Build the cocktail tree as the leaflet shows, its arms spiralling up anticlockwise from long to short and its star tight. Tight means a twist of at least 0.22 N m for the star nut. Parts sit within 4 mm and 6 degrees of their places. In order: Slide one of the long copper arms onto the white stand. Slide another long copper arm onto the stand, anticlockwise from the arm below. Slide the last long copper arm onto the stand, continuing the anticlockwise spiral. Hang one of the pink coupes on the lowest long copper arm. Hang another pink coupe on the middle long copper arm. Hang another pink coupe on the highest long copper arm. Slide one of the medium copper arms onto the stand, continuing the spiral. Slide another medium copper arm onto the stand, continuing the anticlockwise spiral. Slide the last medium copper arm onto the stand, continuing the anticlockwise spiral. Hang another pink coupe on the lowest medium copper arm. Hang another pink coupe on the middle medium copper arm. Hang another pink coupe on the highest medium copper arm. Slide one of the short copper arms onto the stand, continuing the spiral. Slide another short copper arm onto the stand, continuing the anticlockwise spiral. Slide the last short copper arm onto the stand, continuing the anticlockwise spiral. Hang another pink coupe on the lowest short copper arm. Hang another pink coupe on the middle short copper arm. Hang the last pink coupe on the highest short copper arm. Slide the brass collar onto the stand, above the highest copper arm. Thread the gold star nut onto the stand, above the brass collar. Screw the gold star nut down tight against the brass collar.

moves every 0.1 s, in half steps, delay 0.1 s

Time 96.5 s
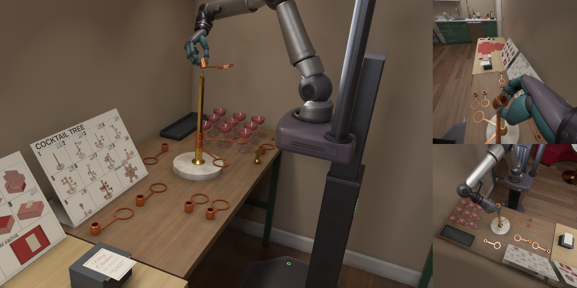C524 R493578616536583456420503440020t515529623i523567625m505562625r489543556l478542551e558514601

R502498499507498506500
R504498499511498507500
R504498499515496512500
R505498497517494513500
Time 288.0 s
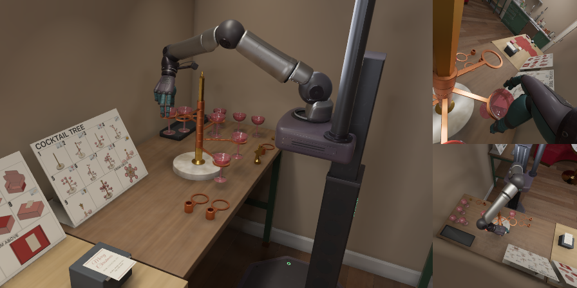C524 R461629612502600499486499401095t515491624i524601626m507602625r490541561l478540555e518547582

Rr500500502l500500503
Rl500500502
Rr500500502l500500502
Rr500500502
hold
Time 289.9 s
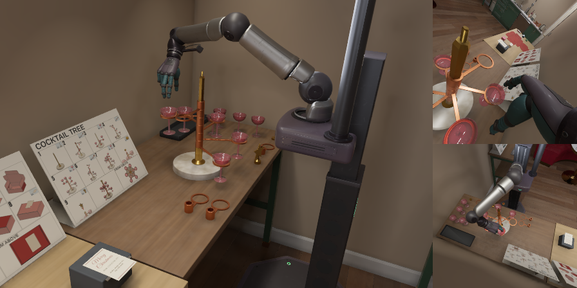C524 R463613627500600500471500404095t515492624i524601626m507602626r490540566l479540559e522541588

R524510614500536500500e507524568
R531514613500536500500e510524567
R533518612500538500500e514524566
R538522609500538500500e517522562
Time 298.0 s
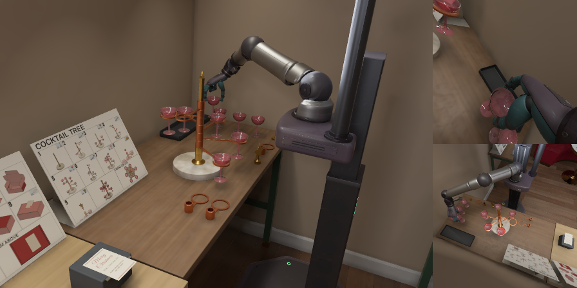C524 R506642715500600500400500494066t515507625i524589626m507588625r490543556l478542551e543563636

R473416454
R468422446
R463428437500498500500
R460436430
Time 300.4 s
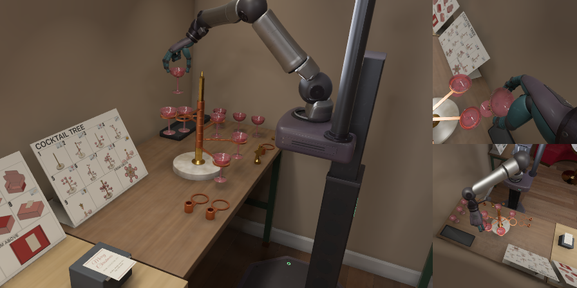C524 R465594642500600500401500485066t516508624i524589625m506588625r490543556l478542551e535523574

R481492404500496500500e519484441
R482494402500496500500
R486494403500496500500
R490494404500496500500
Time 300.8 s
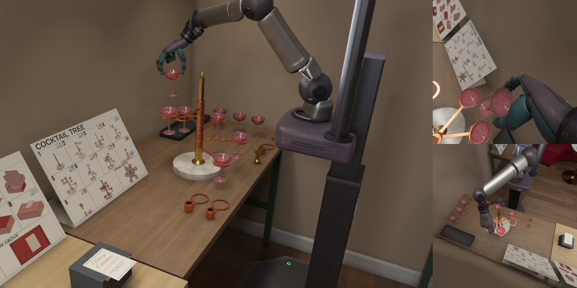C524 R462593626500600500402500482066t516508624i524589625m506588625r490543556l478542551e539519564

R497494406500496500500e532482448
R506492406500494500500e536482449
R518494406
R532496409498494500500
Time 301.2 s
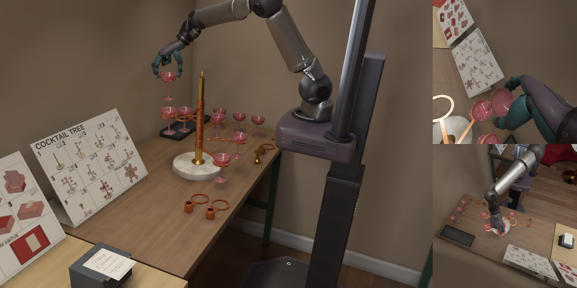C524 R461592609500600500402500480066t516508624i524589625m506588625r490543556l478542551e546516555

R546500417498494500500
R556502428
R557504438500496500500e567470480
R555506448500496500500e562474485
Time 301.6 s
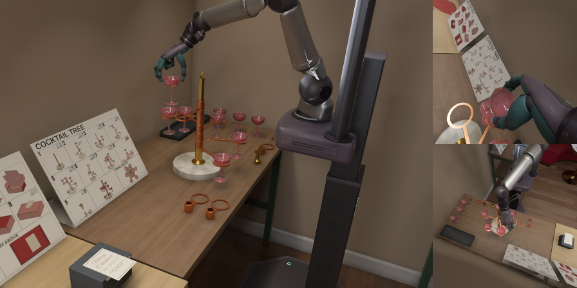C524 R468592595500600499403500477066t516508624i524589625m506588625r490543556l478542551e558510551

R548512457500496500500e550480490
R542516465
R534518474500498500500
R528516480
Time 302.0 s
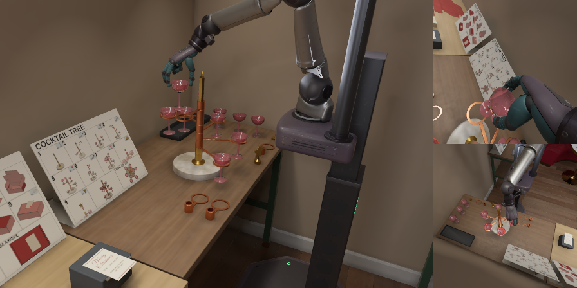C524 R475595588500600500403500475066t516508624i524589625m506588625r490543556l478542551e566507549

R519514488
R514510493
R509504496
Rt499511500
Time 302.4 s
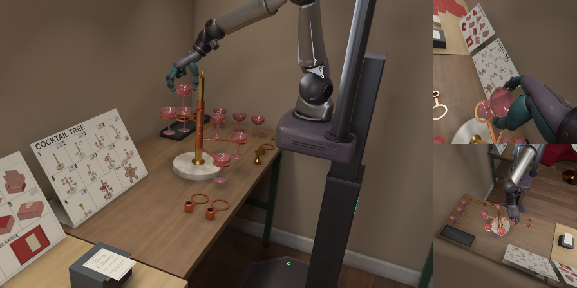C524 R478597585500600500403500475066t516508624i524589625m506588625r490543556l478542551e567506550

hold
hold
hold
hold
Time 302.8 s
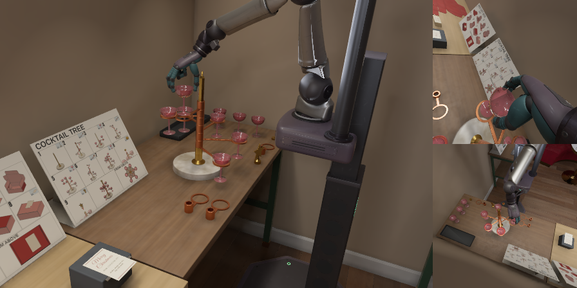C524 R478597585500600500403500475066t515507624i524588625m506588625r490543556l478542551e568506550

R503498503
R505498505
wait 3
R505498503500500502500
R509498506
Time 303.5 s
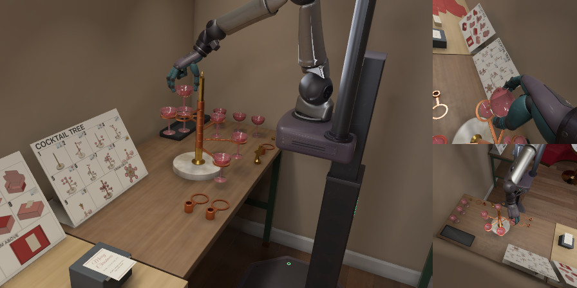C524 R479597585500600500403500475066t515507624i524588625m506588625r490543556l478542551e568506550

R510500509499500504500
R511500507
R507504504t501512500
R506508501
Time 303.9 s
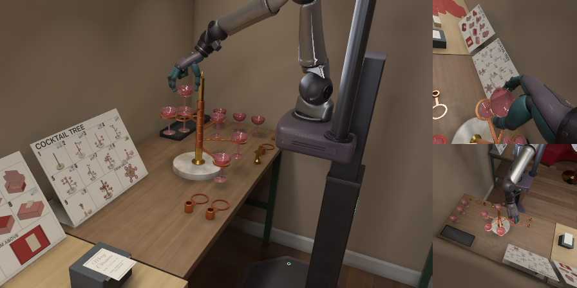C524 R479598586499600499403499475066t515507624i524588625m506588625r490543556l478542551e569505551

R504510501
R502512500
R501512502
R503512503
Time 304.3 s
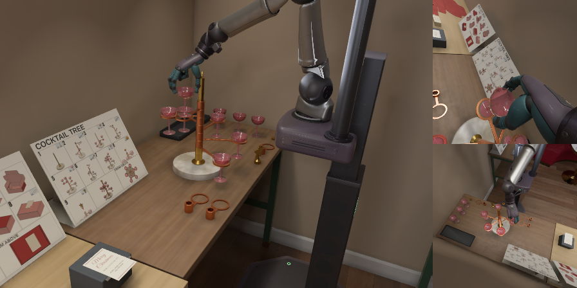C524 R480599586499600499403498475066t515507624i524588625m506588625r490543556l478542551e568505551

R503512503
R504512501
R504514501
R503516503
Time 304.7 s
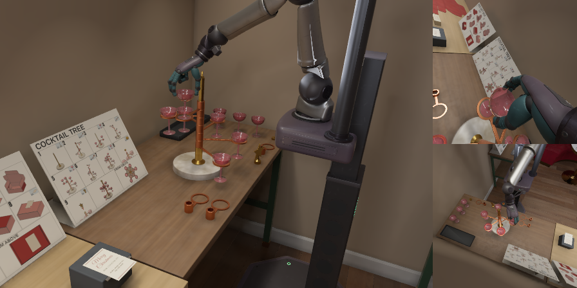C524 R480602587499600499403498475066t515507624i524588625m506588625r490543556l478542551e566506551

R503518503e483508494
R503520503
R504516501
hold
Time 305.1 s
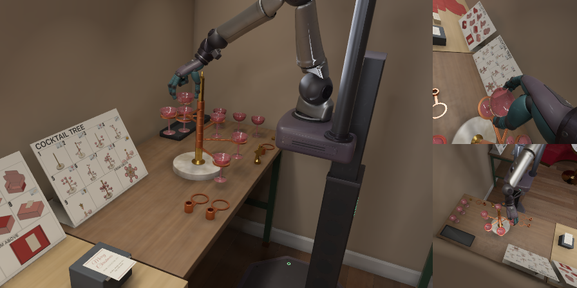C524 R480605587499600499403498475066t515507624i524588625m506588625r490543556l478542551e564507551

hold
hold
hold
R502502500
R504508501
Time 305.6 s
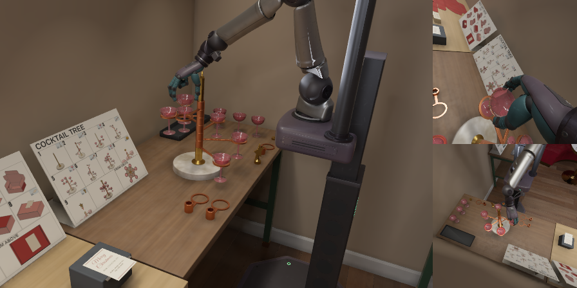C524 R480607587499600499403498475066t515507624i524588625m506588625r490543556l478542551e563507550

R504518501
R504528501
R504538501
R504544499
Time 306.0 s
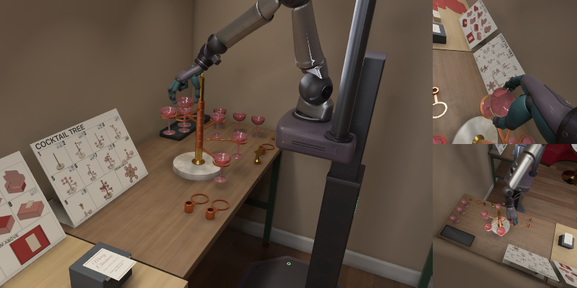C524 R480611587499600499403498475066t516507624i524588625m506588625r490543556l478542551e560509550

R506542500
R504538499
R504528499
R504520501
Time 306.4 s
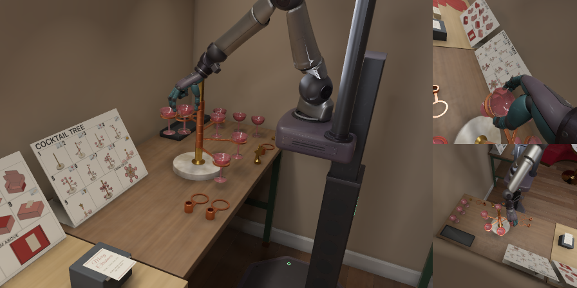C524 R480618586499600499403498475066t516507624i524588625m506588625r490543556l478542551e556511551

R502512500e487510495
R502508500
R502506500
hold
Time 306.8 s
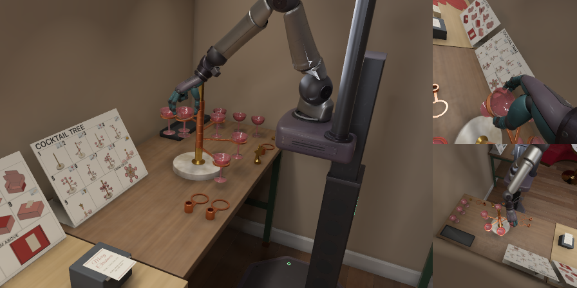C524 R480620586499600499403498475066t516508624i524588625m506588625r490543556l478542551e554512550

R503502503
hold
hold
Rt500505500i500497500m500496500
Rt499500500i500499500m500499500
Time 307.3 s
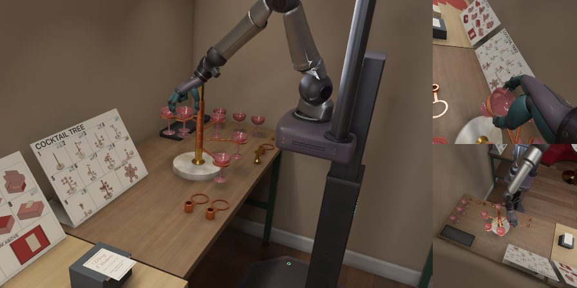C524 R480620586498600499403498475065t516508625i524589625m506588625r490543556l478542551e554512550

Rt500498500i500502500m500502500
Rt500496500i500504500m500504500
Rt499488500i500510500m500510500r500499502l500499502
Rt499486500i499510501m500513500r500497503l500499504
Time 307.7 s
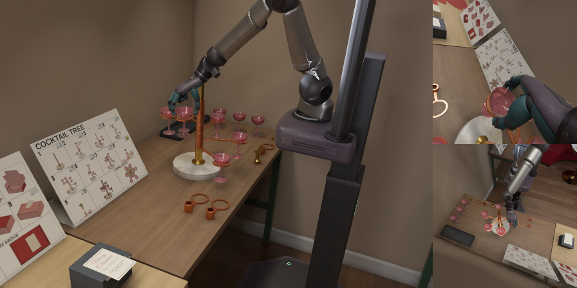C524 R480621587499600499403498475072t516505625i524593625m507591625r490543556l478542551e554512550

Rm500509500r500498506l500499503
Rr500499504l501499505
hold
Rr500500502l500499504
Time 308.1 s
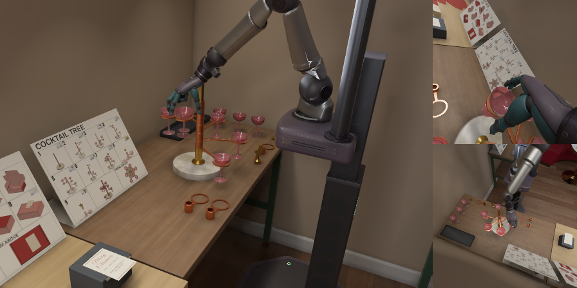C524 R480621586499600499403498475095t515492624i523601626m507602625r490540561l479540556e554512550

Rr500500502l500500502
Ri501500500r500500502
Rr500500502l500500501
Rr500500502
Rr500500502
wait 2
R502492500
R502480500
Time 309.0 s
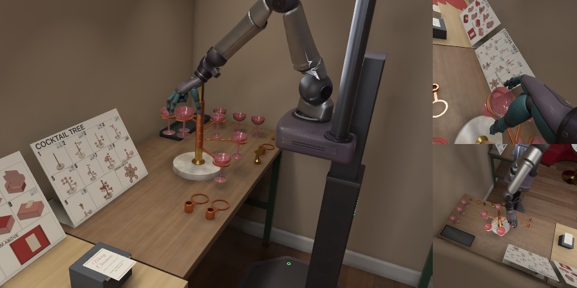C524 R480621586499600499403498475095t515492624i524601626m507602625r490540566l478539560e554512550

R502464500
R503448497
R504430491500498498500
R509420482499492498500e556476498
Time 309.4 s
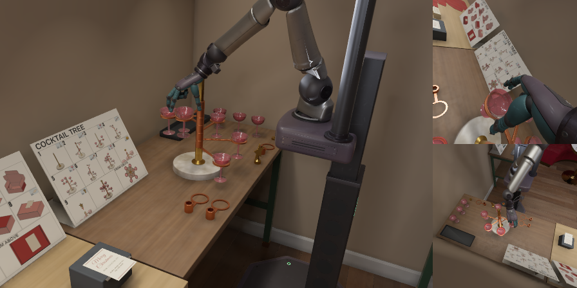C524 R480616586499600499403498475095t515492624i524601626m507602625r490540566l478539560e557510551

R518432463497482497500
R527456445493470496500
R530480431491462496500
R530496423491458496500t500506500i500494500m500495500
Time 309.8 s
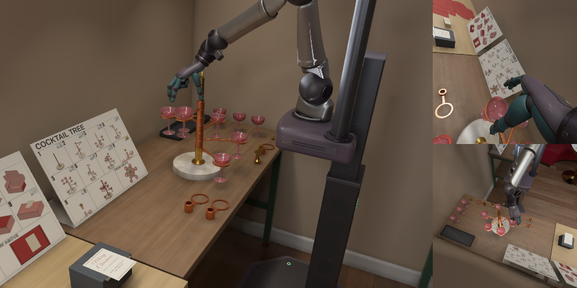C524 R482605581500600498406499466095t515492624i524601626m507602625r490540566l478539560e567506551

R530504423491458494500t500512500i500488500m500489500
R532506424491458494500t500511500m500488500
R534506424491458494500t500501500i500501500m500499500
R536506425491460494500t500506500i499498500m500497500r500500499l501500499e498502493
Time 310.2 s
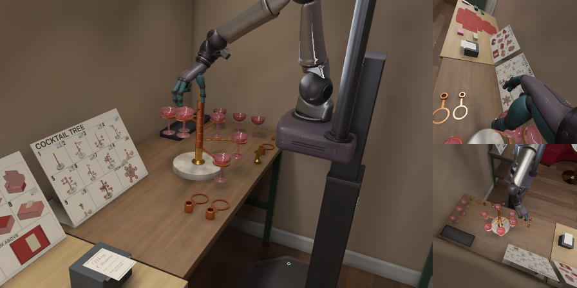C524 R487605567505600494417500444074t515502625i524591626m507592625r490540566l478539560e569505552

R534506424491460494500t500503500i500499500m500499500r499500500l501500500e495504488
R533506428491458494500t500508500i500495500m500495500r500500499l500500499e489506487
R531508429492458492500t500509500i500496500m500495500r500500497l500500497e483510487
R531514436492458492500t499500500i500501500m500499500r500500501l500500501e477512484
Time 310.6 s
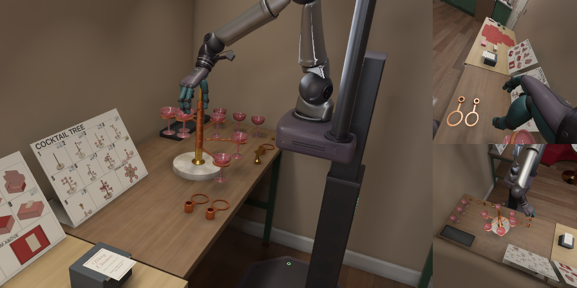C524 R492606554510599491433500426069t515506625i524590626m507590626r490540565l479539559e568505551

R531522438492460490500t500503500i500498500m500497500r500500501l501500500
R528526441492460490500t500495500i500500499m500501500r500500502l500500502
R525530444493460488500
R523534450495460488500m500501500
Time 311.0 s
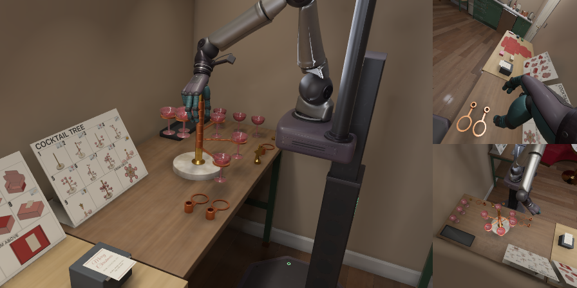C524 R497609543518598490453500412062t515510625i524587626m506587626r490540565l479539559e564508548

R522540456495460486500
R521544460495460486500
R519550466496460484500e440546468
R518552470496460484500e440550468
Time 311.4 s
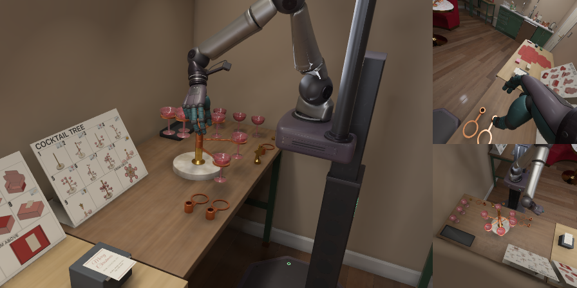C524 R501617534529596493478500402066t515506625i524588625m507588626r490540566l478539560e553515543

R517556473498460485500e442554469
R517558473498460485500e444554469
R519562474500460485500e446558470
R519568474500462485500e447564466
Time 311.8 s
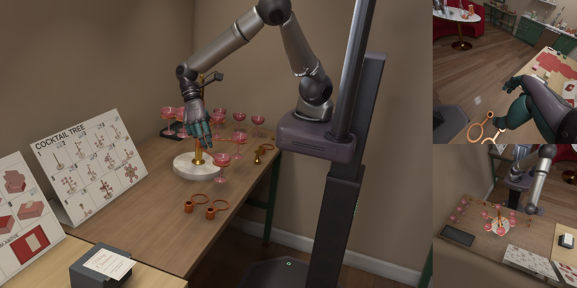C524 R503625530537593499499500400066t515506625i524588625m507588626r490540566l478539560e545522539

R519584476502462486500
R516598477503464486500
R513608481503470488500e445592465
R510614484502476490500e448594468
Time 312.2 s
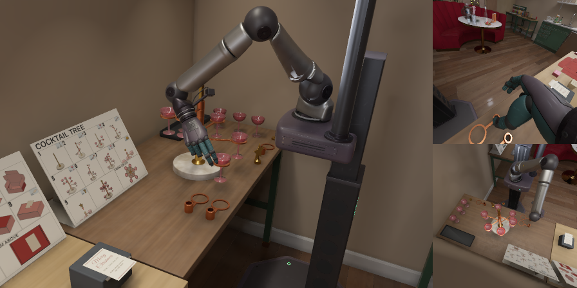C524 R507641525545589511524500403066t515506625i524588625m507588626r490540566l478539560e534537532

R507616487501484494500e453594475
R507616489501488496500e457592483
R506610493e462586488
R505600497e469578492
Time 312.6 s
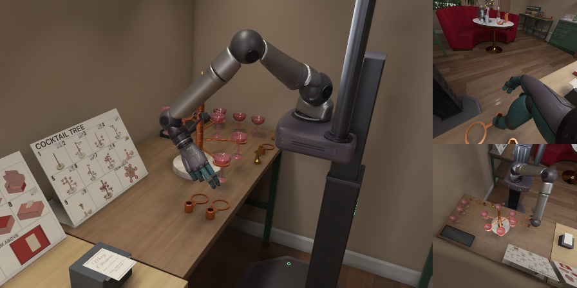C524 R507658523547587516533500405066t515506625i524588625m507588626r490540566l478539560e528549529

R502584499e474564495
R502566500e482552499
R500546500e487538501
R501532502e491526502
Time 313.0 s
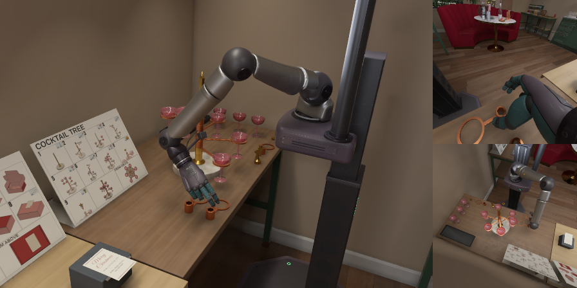C524 R508675523548586517534500406066t515506625i524588625m507588626r490540566l478539560e522563528

Re496514501
hold
hold
hold
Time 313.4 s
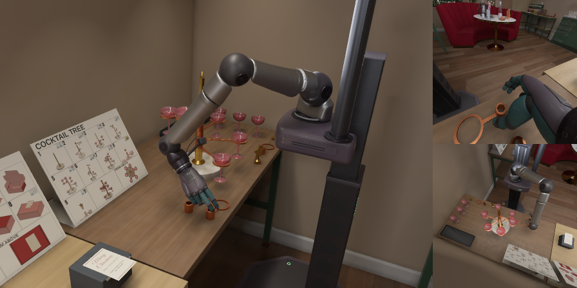C524 R508678523547587517534500406066t515506625i524588625m507588626r490540566l478539560e522565528

hold
R501504502
R500510502
R501518504
R501524504
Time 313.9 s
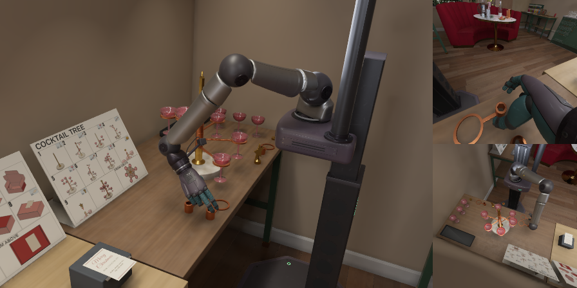C524 R507680523547587517534500406066t515506625i524588625m507588626r490540566l478539560e521566528

R503532505
R501536502
R501536502
R502532500e495530497
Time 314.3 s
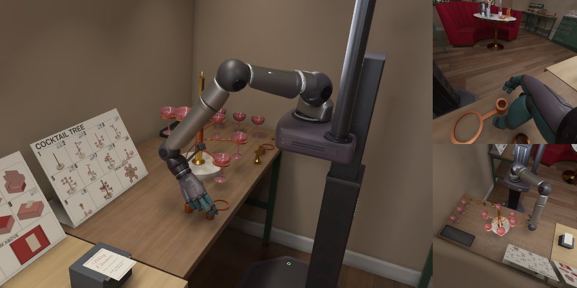C524 R507685524547586517534500406066t515506625i524588625m507588626r490540566l478539560e520569529

R502522500
R503516503
hold
hold
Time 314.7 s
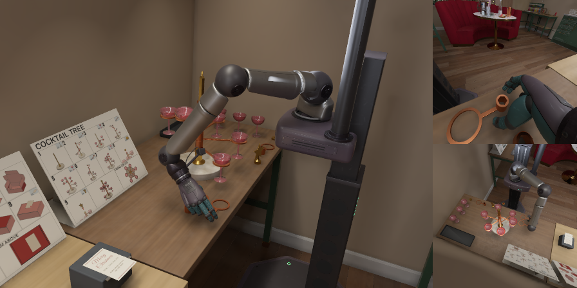C524 R507689524547587517534500406066t515506625i524588625m507588626r490540566l478539560e519573529

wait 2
Rt500503500i500494501m500495500
hold
Rt500503500i500494501m500495500
Rt500503500i500495500m500495500
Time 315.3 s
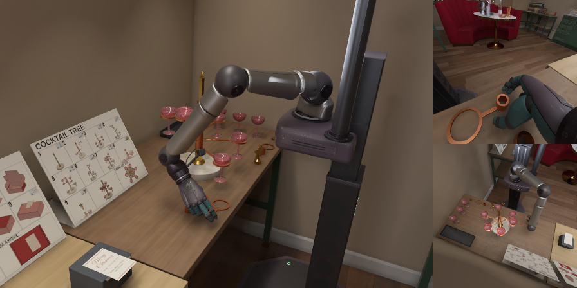C524 R507689524547587517534500406061t515508625i524583626m506584626r490540566l478539560e519574529

Rt500503500i500496500m500495500
Rt500503500i500495500m500495500
Rt500503500i500495500m500494500
Rt500504500i500494500m500494500
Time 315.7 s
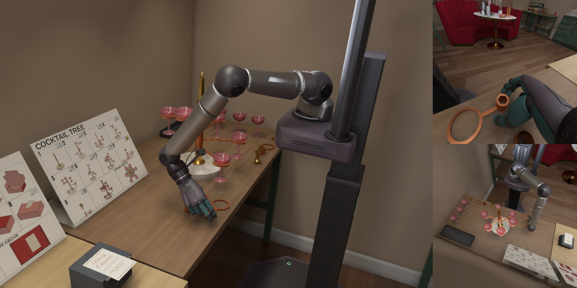C524 R507689524547587517534500406052t515511625i524578626m506579626r490540566l478539560e519574529

Rt500504500i500494500m500494500
Rt500504500i500494500m500494500
Rt500505500i500493500m500494500
Rt500505500i500493500m500497500
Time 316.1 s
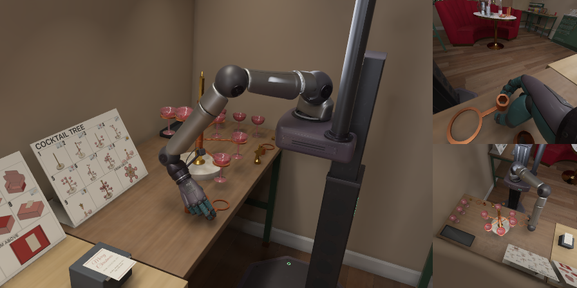C524 R507689524547587517534500406040t515516625i524570626m506571626r490540566l478539560e519574529

R502498500t500506500i500493500m500500499
Rt500506499i500498499
Rt500506500
Rt500501499i500497499
